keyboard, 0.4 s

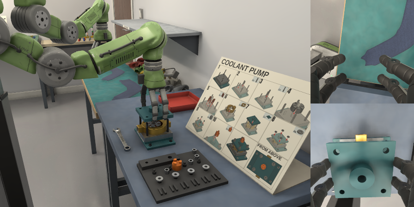R -9 374 851, 0 100 0, 34 0 -94, 97, tips 19 -57 147, 18 56 147, -18 56 147, -18 -57 147. L -280 311 1434, 0 100 0, 86 0 51, 55, tips 19 35 146, 18 -36 146, -18 -35 147, -18 35 146. Base. Camera 481, 0 38 93, 100 1 0

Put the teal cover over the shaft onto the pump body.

R> f6 x15
